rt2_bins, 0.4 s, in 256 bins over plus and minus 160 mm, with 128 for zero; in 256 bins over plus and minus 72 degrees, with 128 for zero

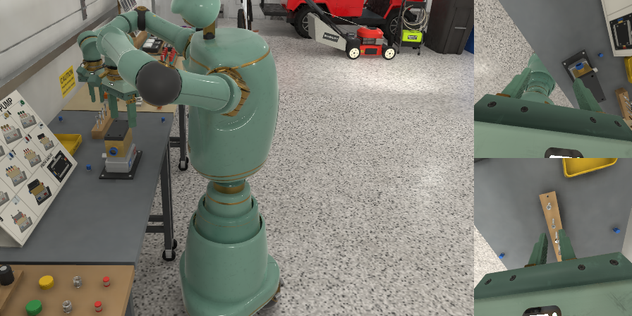R 465 -269 991, 0 0 -100, 98 -22 0, 22. L 364 181 1096, 0 1 -100, 54 -84 -1, 79. Base. Camera 331 1276 1567, -24 -84 -49, -97 25 4

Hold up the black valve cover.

0 128 128 143 128 128 128 205 135 92 119 128 128 154 72 128 128 128
